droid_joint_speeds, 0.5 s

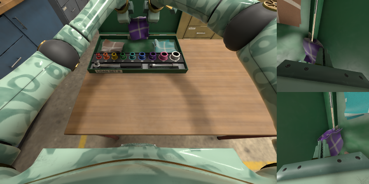R joints 109 8 -91 51 82 -63 -25, 799 -55 142, 72 14 -68, -69 0 -73, 3. L joints 91 2 -49 52 55 -81 -33, 797 54 140, 72 -14 -68, 69 0 73, 4. Torso joints 216. Base. Head 0 60. Camera 188 0 382, 50 0 -87, 0 -100 0

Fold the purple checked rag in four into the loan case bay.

[-0.03, 0.10, -0.03, 0.25, -0.03, -0.07, 0.18, 0.95, -0.11, 0.07, 0.01, 0.21, 0.05, -0.16, 0.12, 1.00, 0.000, 0.000, 0.000, 0.000, 0.00, 0.00]
